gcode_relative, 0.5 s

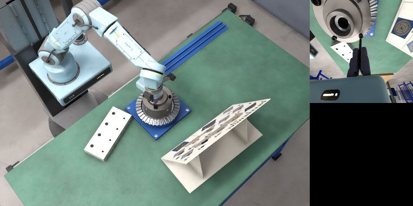R 598 154 189, 4 -4 -100, 99 16 3, 5. Base. Camera 1176 -290 1453, -39 30 -87, 66 75 -4

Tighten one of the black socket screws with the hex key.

G91 G1 X0.4 Y-0.2 Z-4.4 A0.2 B0.2 C-9.1 S0.0
